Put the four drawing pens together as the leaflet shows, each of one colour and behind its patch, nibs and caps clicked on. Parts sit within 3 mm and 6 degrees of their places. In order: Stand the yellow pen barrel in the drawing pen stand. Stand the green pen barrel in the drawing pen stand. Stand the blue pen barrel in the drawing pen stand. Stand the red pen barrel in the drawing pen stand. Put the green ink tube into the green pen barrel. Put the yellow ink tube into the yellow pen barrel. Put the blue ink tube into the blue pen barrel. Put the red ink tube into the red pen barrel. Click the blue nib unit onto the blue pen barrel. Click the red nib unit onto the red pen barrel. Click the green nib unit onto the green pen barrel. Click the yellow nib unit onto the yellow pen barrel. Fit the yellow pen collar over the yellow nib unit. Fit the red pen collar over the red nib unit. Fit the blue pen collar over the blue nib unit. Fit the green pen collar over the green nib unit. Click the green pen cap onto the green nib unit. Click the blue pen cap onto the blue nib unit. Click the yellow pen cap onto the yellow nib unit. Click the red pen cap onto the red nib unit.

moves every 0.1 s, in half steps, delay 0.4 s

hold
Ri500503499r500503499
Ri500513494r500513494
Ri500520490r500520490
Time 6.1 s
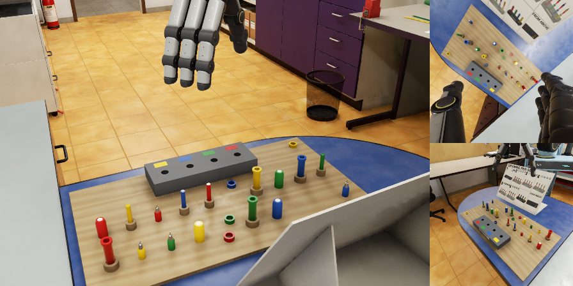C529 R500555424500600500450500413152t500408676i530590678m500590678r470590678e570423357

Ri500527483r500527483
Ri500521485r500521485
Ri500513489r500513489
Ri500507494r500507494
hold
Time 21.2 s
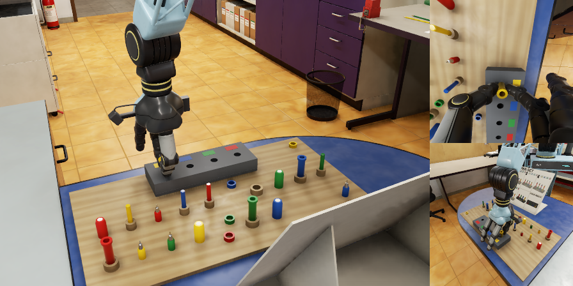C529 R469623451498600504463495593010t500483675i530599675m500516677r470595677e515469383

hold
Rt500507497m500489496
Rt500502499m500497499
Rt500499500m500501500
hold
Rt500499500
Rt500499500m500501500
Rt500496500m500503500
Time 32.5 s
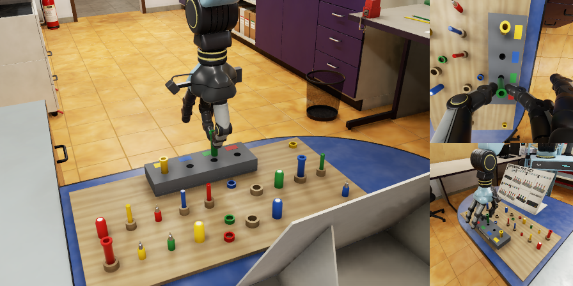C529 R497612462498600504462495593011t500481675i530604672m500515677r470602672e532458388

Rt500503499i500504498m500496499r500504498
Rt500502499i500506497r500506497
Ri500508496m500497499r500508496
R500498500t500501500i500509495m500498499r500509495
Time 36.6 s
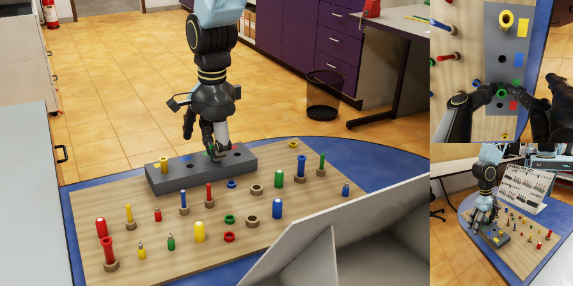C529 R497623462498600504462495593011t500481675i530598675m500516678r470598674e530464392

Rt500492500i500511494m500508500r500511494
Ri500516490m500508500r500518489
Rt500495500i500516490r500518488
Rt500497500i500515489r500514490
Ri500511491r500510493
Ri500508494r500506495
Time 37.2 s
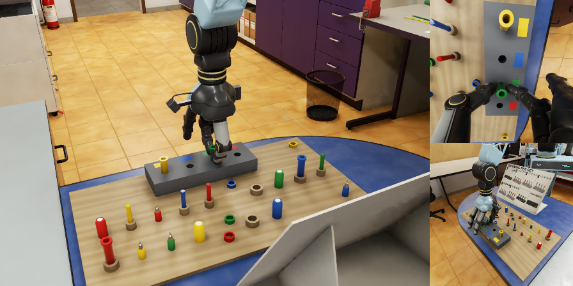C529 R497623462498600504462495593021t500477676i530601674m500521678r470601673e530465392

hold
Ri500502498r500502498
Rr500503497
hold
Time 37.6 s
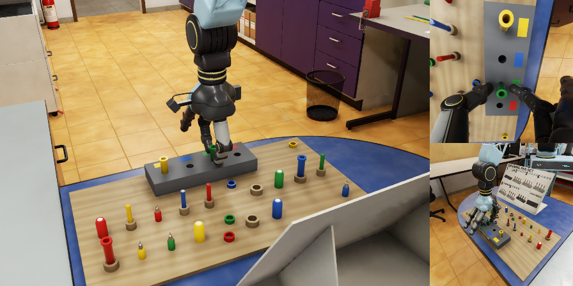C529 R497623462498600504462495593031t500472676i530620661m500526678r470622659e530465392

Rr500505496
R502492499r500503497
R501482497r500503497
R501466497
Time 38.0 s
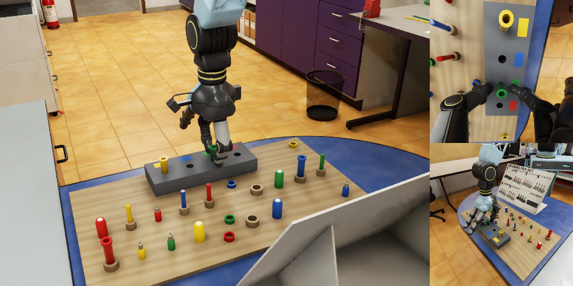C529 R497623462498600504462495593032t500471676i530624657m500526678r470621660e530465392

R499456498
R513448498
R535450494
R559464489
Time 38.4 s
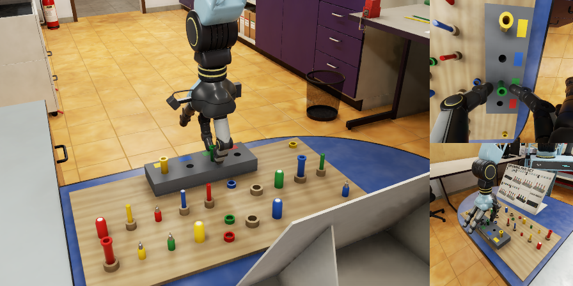C529 R497620462498600504462495593032t500471676i530624657m500526678r470624658e530463392

R575482484
R583496483
R585498484
R587498483
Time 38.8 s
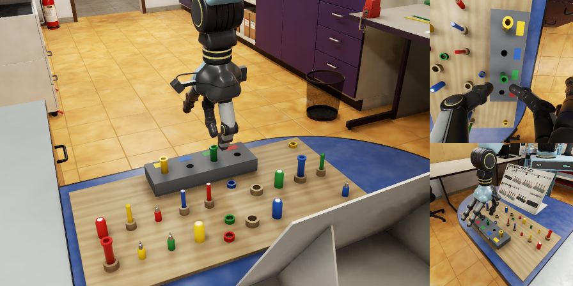C529 R501611461498600505462495593032t500471676i530624657m500526678r470624657e534457388

R584498482
R584498480
R583498478m500501500
R581500479t500499500
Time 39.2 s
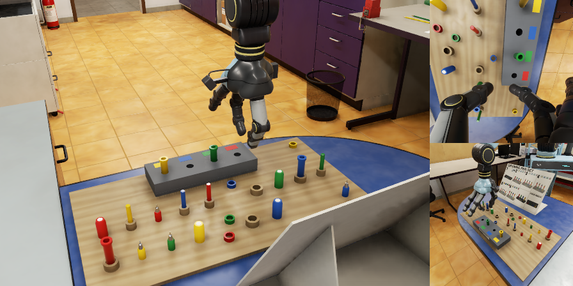C529 R518609458498600505462495593032t500471676i530624657m500526678r470624657e543450387

R577502481
R560510487
R540524492
R518530496
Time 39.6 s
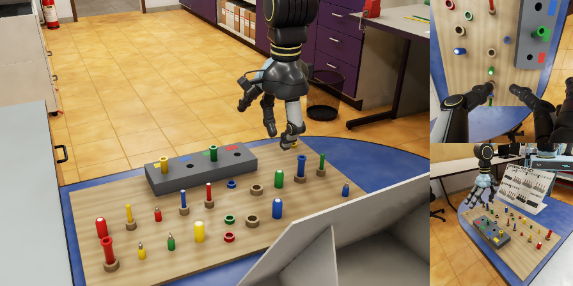C529 R535609454498600505462495593032t500471676i530624657m500527678r470624657e553445387

R504526500
R500512500
R500506500
hold
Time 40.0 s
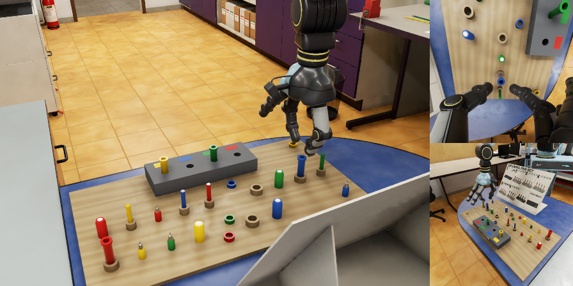C529 R546612451498600504462495593034t500470676i530624657m500527678r470624657e560444388

R500500500
hold
hold
hold
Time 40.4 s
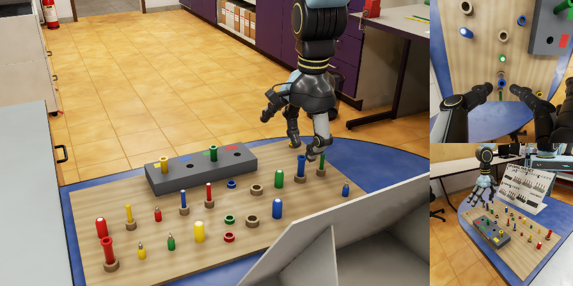C529 R546615451498600504462495593034t500470676i530624657m500527678r470624657e560446390

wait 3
R498508501
R497516504t500501500m500499500
R497526504t500503499i500499501m500495499r500499501
R497528504t500501500i500501500m500498500r500501500
R500532500t500502499i500500501m500497499r500500501
R500532500t500505499i500495504m500493498r500496503
R499526498t500499500i500499501m500499500r500500499
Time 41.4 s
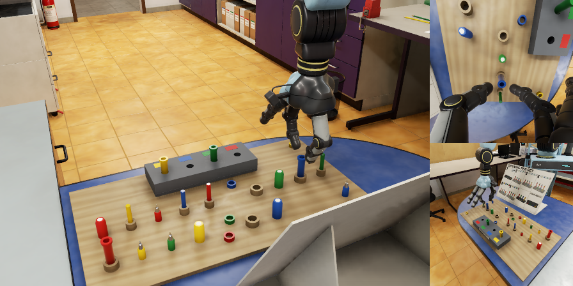C529 R546616451498600504462496593033t500470676i530624657m500527678r470624657e559447391

R499516498t500502500i500501499m500496500r500500501
R501508497t500499501m500504501r500503498
Ri500504496
R500500500
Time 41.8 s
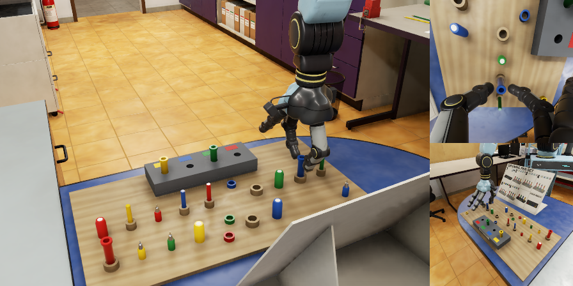C529 R546622452499600504462496593028t500472675i530625657m500524677r470624658e558452395

Rt500501500i500503497m500499500
Rt500505500m500496500
hold
Rt500505500m500496500
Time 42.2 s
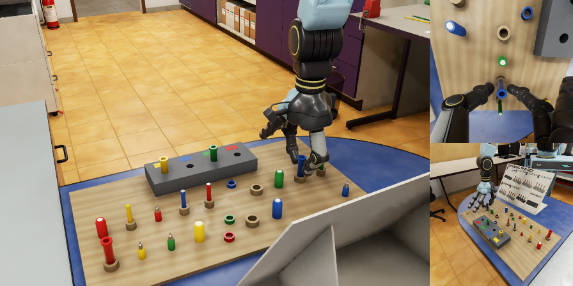C529 R546625452498600504462496593027t500473676i530622660m500523678r470625657e558453397

Rt500505500m500496500
Rt500505500m500496500
Rt500505500m500496500
Rt500505500m500496500
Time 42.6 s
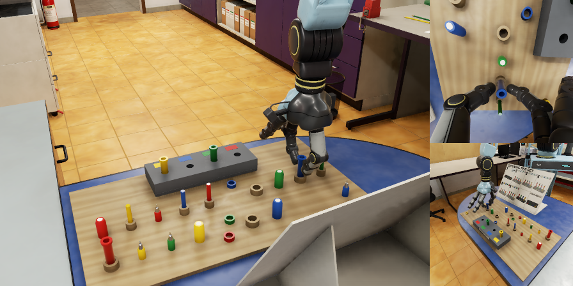C529 R546625452498600504462495593022t500476676i530621660m500521678r470625657e558453397

Rt500502499i500503497m500497499
Rt500504498i500501499m500491497r500497503
Rt500508496i500497503m500486494r500493506
Ri500493505m500486494r500491508
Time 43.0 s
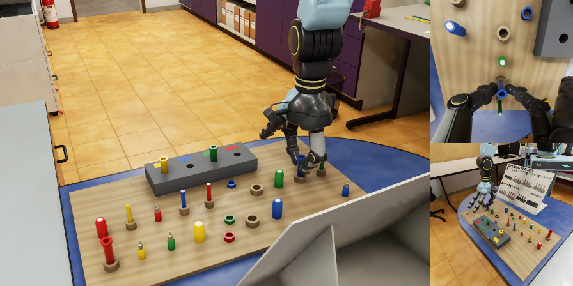C529 R546625452498600504462495593013t500481676i530621660m500517678r470625657e558453397

Rt500510496i500492506m500486494r500492506
Rt500509497i500492506r500492506
Ri500492505r500493505
Ri500494504
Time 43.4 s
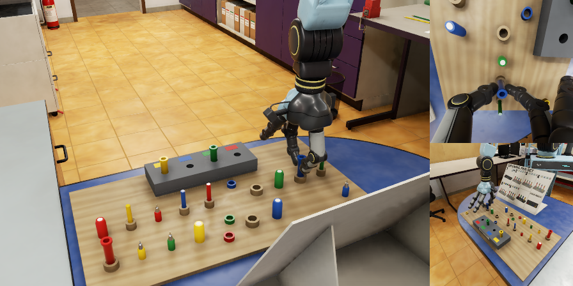C529 R546625452498600504462495593010t500482675i530618663m500516678r470620661e558453397

hold
Ri500496502r500501499
R500492500
R500482500
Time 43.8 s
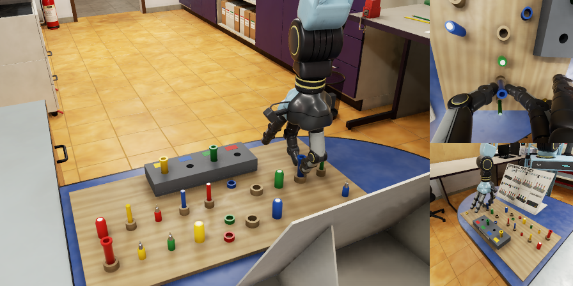C529 R546625452498600504462495593010t500483675i530609669m500516677r470608670e558453397

R500466500i500496502
R500452500
R496436502i500496502
R487422502
R467432505
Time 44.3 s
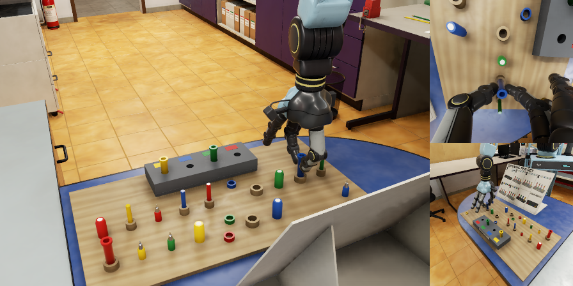C529 R546623452498600504462495593010t500483676i530603673m500516677r470603673e558452396

R437460508i500498501
R415490507
R403500506
R402500505
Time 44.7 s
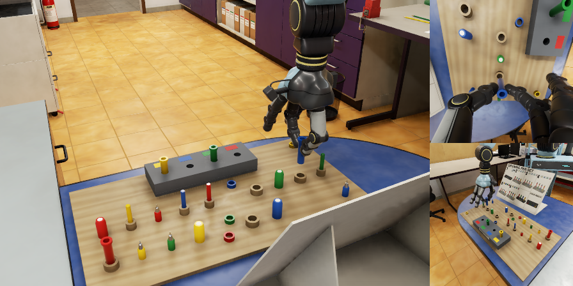C529 R545611452498600505463495593010t500483676i530599675m500516677r470603674e559444388

R401500505
R401500510
R401502507
R401500507
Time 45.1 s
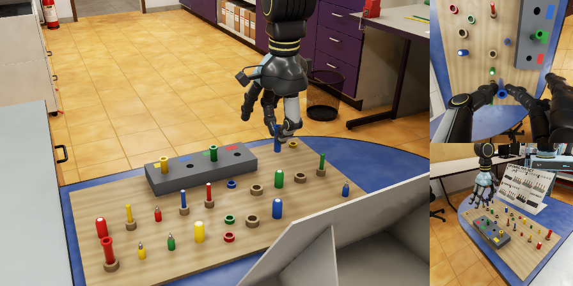C529 R532606453498600504463496593010t500483676i530597676m500516677r470603674e551444384

R401500505
R402500505
R409500504
R427508504
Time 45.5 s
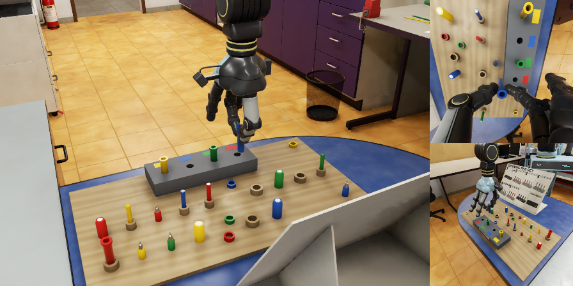C529 R510606455499600504463496593010t500483676i530597676m500516677r470603674e540449383

R453522503
R479532501
R492528502
R498516501
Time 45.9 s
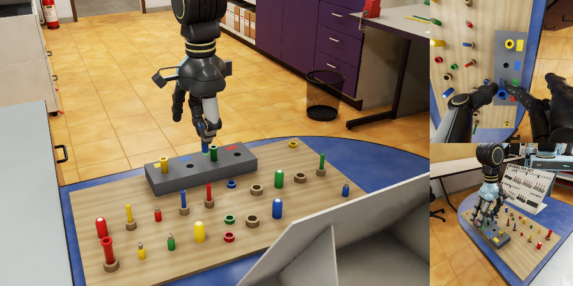C529 R490606456499600504463496593010t500483676i530597676m500516677r470603674e529454382

R500506500
hold
hold
hold
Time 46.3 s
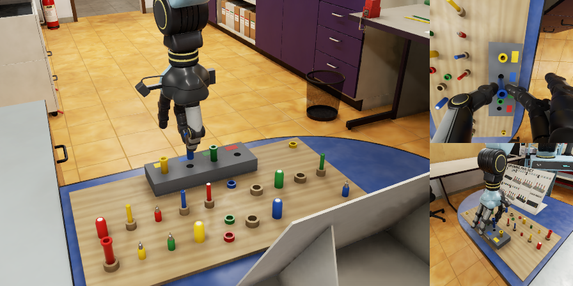C529 R483611456499600504463496593010t500483676i530597676m500516677r470603674e525459384

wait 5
R500502500
R498506501501500502500
R497510499
R500512500503500501500
R500514500
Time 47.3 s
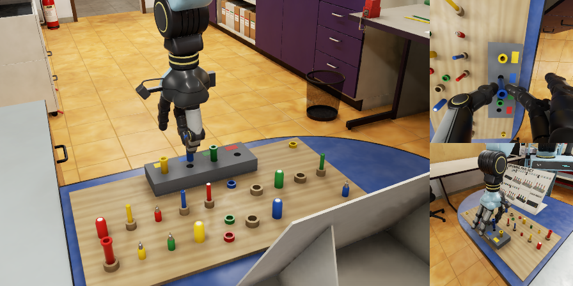C529 R483612456498600504462495593010t500483676i530597676m500516677r470603674e525460384

R500514500
R501514497
R502512499
R500510500
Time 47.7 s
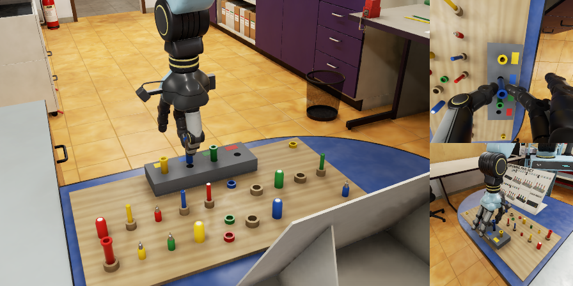C529 R483614456498600505462495593010t500483676i530597676m500516677r470603674e525460384

R501510502
R500510500
R500512500
R499512498
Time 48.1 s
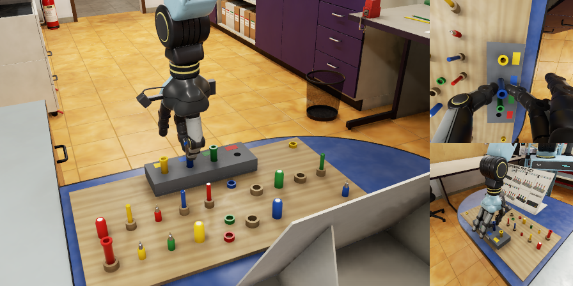C529 R483617456498600506462494592010t500483676i530597676m500516677r470603674e524462385

R501514497
R502512499
R502512499
R500510500
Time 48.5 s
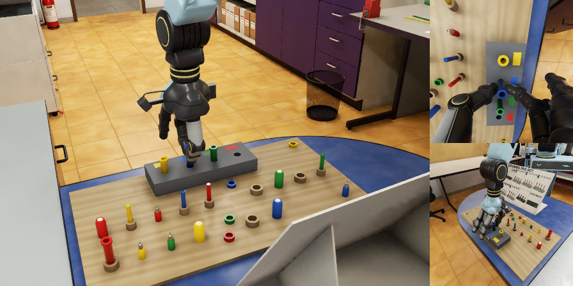C529 R483619456498600506462494592010t500483676i530597676m500516677r470603674e523463386

R500508500
R500506500
R500504500
R500506500
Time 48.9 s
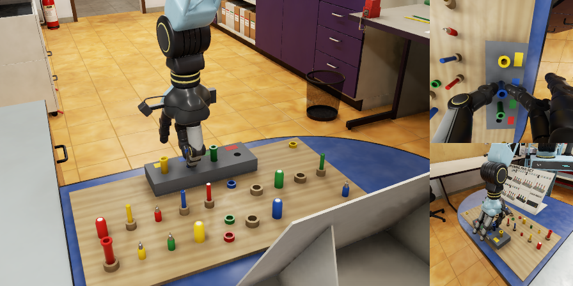C529 R483621456498600506462494592010t500483676i530597676m500516677r470603674e523465387

R500500500
hold
hold
hold
hold
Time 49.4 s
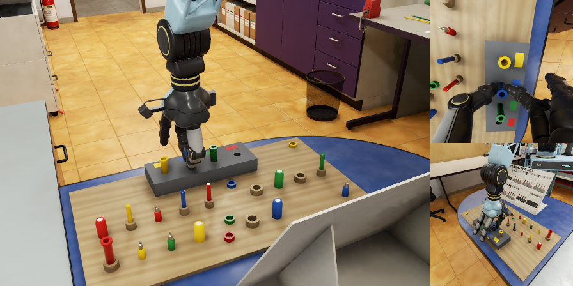C529 R483623456498600506462494592010t500483675i530597676m500516677r470603674e522466387

hold
Rt500505499m500493498r500503498
Rt500499500m500499500r500501500
Rm500501500
hold
Rt500499500m500501500r500500501
Rt500498500i500502499r500500501
Rt500494500i500506497m500505500r500504498
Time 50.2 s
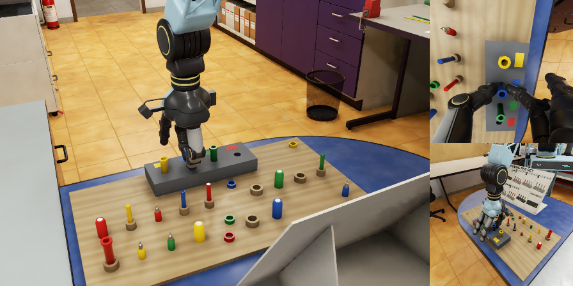C529 R483623456498600506462494592011t500482676i530597676m500516678r470602674e522465387

Rt500490500i500516491m500510500r500511492
Rt500492500i500520487m500508500r500514491
Ri500517487m500504500r500519486
Ri500510492
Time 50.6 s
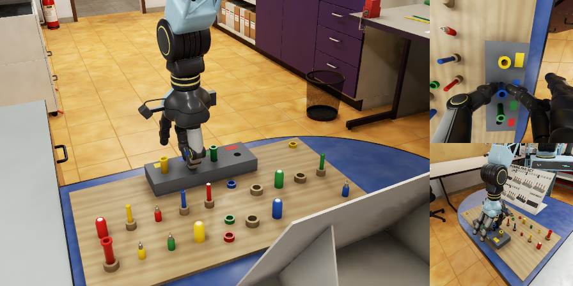C529 R483623456498600506462494592015t500480676i530598675m500518678r470603674e522465387

Ri500507494r500509493
Ri500505496r500505495
hold
Rr500504496
